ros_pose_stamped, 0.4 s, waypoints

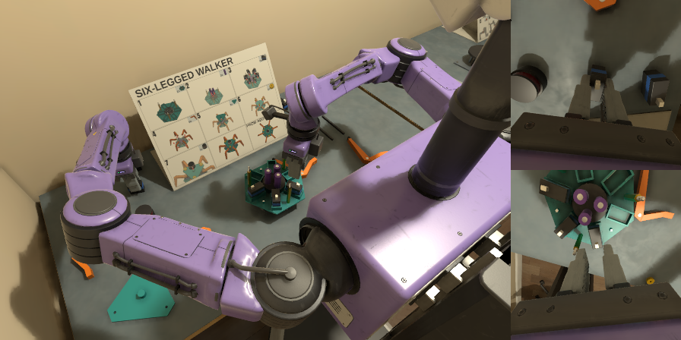R 319 6 153, 1 0 -100, 49 -87 0, 24. L 610 350 34, 0 0 -100, 94 -34 0, 19. Base. Camera -47 360 745, 54 -35 -77, -56 -83 -2
right_pose: {position: {x: 0.3190, y: 0.0064, z: 0.1529}, orientation: {x: -0.967, y: -0.253, z: -0.003, w: 0.001}}
right_gripper: {position: 0.0237}
left_pose: {position: {x: 0.6098, y: 0.3497, z: 0.0344}, orientation: {x: -0.819, y: -0.573, z: 0.001, w: 0.002}}
left_gripper: {position: 0.0188}
base: {forward: 0.0000, left: 0.0000, turn_left: 0.000}

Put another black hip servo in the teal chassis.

right_pose: {position: {x: 0.3219, y: 0.0073, z: 0.1543}, orientation: {x: -0.967, y: -0.253, z: -0.001, w: 0.001}}
left_pose: {position: {x: 0.6094, y: 0.3504, z: 0.0276}, orientation: {x: -0.820, y: -0.573, z: 0.003, w: 0.003}}
left_gripper: {position: 0.0087}
